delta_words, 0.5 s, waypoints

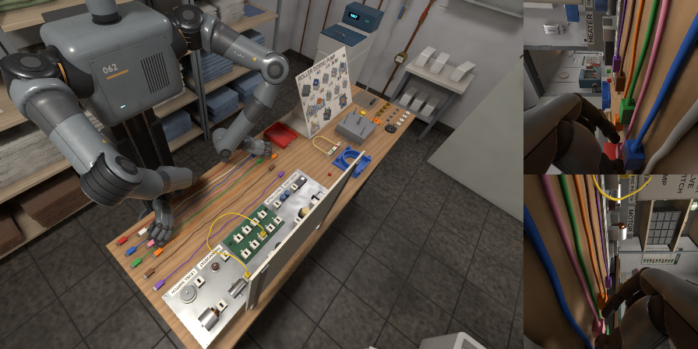R -305 836 337, -53 59 -60, 60 -24 -76, 10, tips 17 27 124, 25 65 125, 6 44 75, -13 40 67. L 83 836 777, 54 60 59, -83 24 51, 9, tips 17 -28 123, 25 -65 125, 6 -43 74, -13 -40 66. Base. Camera 858, 6 79 60, 100 -8 0

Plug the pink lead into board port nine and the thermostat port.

R right 1 down 5 away 2 tipaway 0 close 1t500500500i500501500m500500500r500500500 L left 1 down 5 tipaway 0 open 1t500500500i500500500m500500500r500500499 B500500500
